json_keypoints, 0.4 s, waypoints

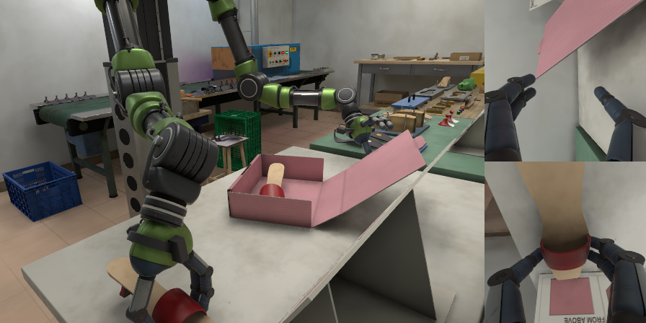R 617 -573 843, 14 -1 -99, 5 100 0, 60, tips 0 -38 144, 12 40 146, -12 38 146. L 705 172 917, 75 -65 -11, -8 8 -99, 90, tips 0 54 145, 12 -53 147, -12 -53 147. Base. Camera 924 -817 1213, -56 76 -34, 81 58 -4
{"right": {"points": [600.2, -572.4, 961.3, 615.5, -613.3, 842.5, 619.4, -533.4, 842.5], "thumb": [0.0, -38.1, 144.5], "index": [11.5, 39.7, 146.5], "middle": [-11.5, 38.2, 146.4]}, "left": {"points": [614.8, 250.0, 930.3, 700.9, 176.6, 862.4, 709.7, 168.1, 971.7], "thumb": [0.0, 54.2, 145.5], "index": [11.5, -52.7, 146.5], "middle": [-11.5, -53.1, 146.8]}, "base": [0.0, 0.0, 0.000]}

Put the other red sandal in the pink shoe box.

{"right": {"points": [596.5, -567.4, 1037.3, 612.7, -600.3, 918.5, 614.4, -535.4, 918.5], "thumb": [0.0, -4.0, 133.4], "index": [11.5, 9.5, 139.5], "middle": [-11.5, 8.5, 138.6]}, "left": {"points": [614.9, 250.0, 1000.4, 701.0, 176.6, 932.3, 709.8, 168.1, 1041.9], "thumb": [0.0, 54.4, 145.4], "index": [11.5, -53.0, 146.5], "middle": [-11.5, -53.4, 146.7]}}
